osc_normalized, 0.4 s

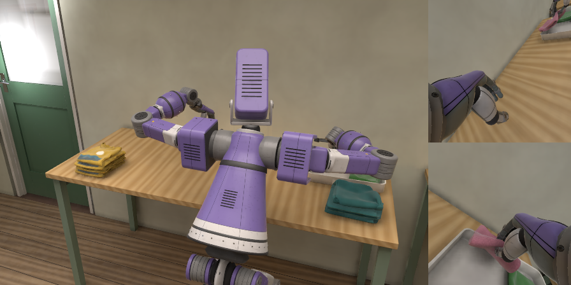R 612 -270 113, 32 0 -95, 95 0 32, 6, tips 13 40 122, 21 60 125, 4 61 125, -12 57 122. L 504 350 202, 0 0 -100, -90 43 0, 34, tips 15 -22 125, 21 -71 125, 4 -71 125, -13 -72 122. Base. Camera -1116 -365 879, 85 36 -39, 38 -92 -1

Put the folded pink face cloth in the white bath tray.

[-0.143, 0.000, -0.146, -0.002, 0.146, -0.001, 1.00, -0.001, 0.010, -0.003, 0.000, -0.006, 0.000, -0.003, -0.009, -0.003, 0.000, 0.000, 0.000, 0.000, 0.000, 0.000, 0.000, 0.000, 0.000, 0.29, 0.000, 0.000, 0.000, 0.000, 0.000, 0.000, 0.000, 0.000, 0.000, 0.000, 0.000, 0.000, 0.000, 0.000, 0.000]
